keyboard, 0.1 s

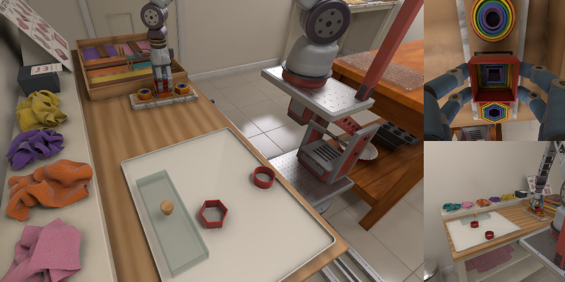R -181 448 841, 0 100 0, -38 0 93, 55, tips 18 -35 146, 18 36 146, -18 35 146, -18 -36 146. Base. Camera 1359, 3 67 75, 100 -4 0

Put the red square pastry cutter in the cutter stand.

> f3 x15
